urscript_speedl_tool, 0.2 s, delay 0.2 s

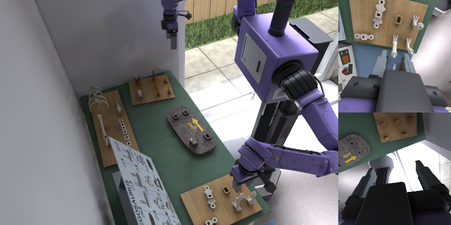R -18 708 1143, 0 100 0, -22 0 98, 94. L 222 847 416, -1 100 1, 92 0 39, 36. Base. Camera 1822, -3 74 68, 100 4 0

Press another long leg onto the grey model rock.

speedl(in_tool([0.000, 0.000, 0.000, 0.00, 0.00, 0.00]), a=5) # right
rq_move(0) # right
speedl(in_tool([-0.002, 0.002, 0.078, 0.00, 0.00, 0.00]), a=5) # left
rq_move(156) # left
set_base([0.000, 0.000, 0.00])
